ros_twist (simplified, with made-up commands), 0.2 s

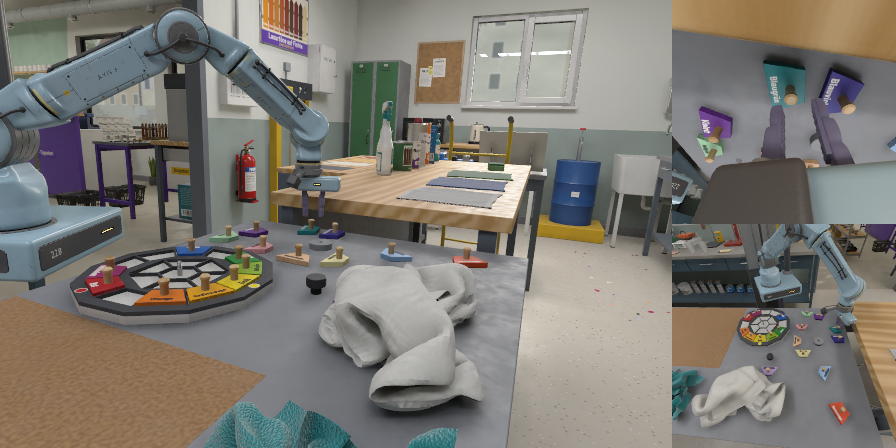R 645 209 55, 0 0 -100, 100 -6 0, 27. Base. Camera 734 -825 268, -2 97 -23, 100 3 3

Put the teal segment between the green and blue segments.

twist: {linear: {x: -0.006, y: 0.002, z: -0.033}, angular: {x: 0.00, y: 0.00, z: -0.02}}
gripper: {position: 0.027}
cmd_vel: {linear: {x: 0.000, y: 0.000}, angular: {z: 0.00}}
